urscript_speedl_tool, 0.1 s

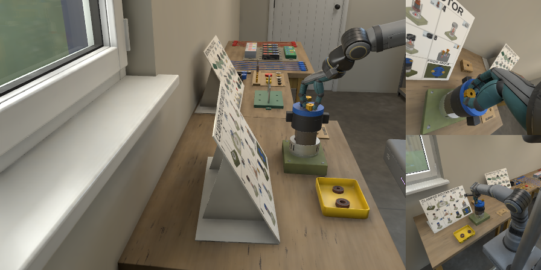R 307 369 1042, 0 100 0, -62 0 78, 17, tips 12 24 104, 18 55 105, 3 54 106. Base. Camera 575, 0 40 91, 100 1 0

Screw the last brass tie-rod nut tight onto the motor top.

speedl(in_tool([-0.001, 0.009, 0.005, -0.01, -0.01, 2.15]), a=5)
rq_move(247)
set_thumb([0.000, 0.000, 0.000])
set_index([0.000, 0.000, 0.000])
set_middle([0.000, 0.000, 0.000])
set_base([0.000, 0.000, 0.00])
